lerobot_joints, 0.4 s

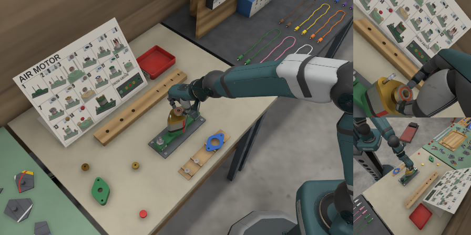R joints 43 21 111 10 -1, 487 -373 148, 2 -3 -100, 74 -67 4, 16, tips 15 24 125, 15 66 126, 7 44 64. Torso joints 630. Base. Camera 514 238 964, -2 -58 -82, -100 3 0
{"j1.pos": 42.6, "j2.pos": 20.5, "j3.pos": 110.7, "j4.pos": 9.7, "j5.pos": -0.8, "grip.pos": 17, "thumb_x.pos": 15.3, "thumb_y.pos": 23.8, "thumb_z.pos": 124.5, "index_x.pos": 14.8, "index_y.pos": 66.1, "index_z.pos": 125.6, "middle_x.pos": 6.7, "middle_y.pos": 44.4, "middle_z.pos": 64.2, "t1.pos": 629.7, "forward.pos": 0.0, "left.pos": 0.0, "turn_left.pos": 0.0}

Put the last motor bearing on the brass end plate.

{"j1.pos": 42.8, "j2.pos": 20.9, "j3.pos": 110.5, "j4.pos": 9.4, "j5.pos": -0.9, "grip.pos": 2, "thumb_x.pos": 15.8, "thumb_y.pos": 29.8, "thumb_z.pos": 123.5, "index_x.pos": 15.3, "index_y.pos": 60.3, "index_z.pos": 124.4, "middle_x.pos": 6.7, "middle_y.pos": 44.6, "middle_z.pos": 65.6, "t1.pos": 629.7, "forward.pos": 0.0, "left.pos": 0.0, "turn_left.pos": 0.0}
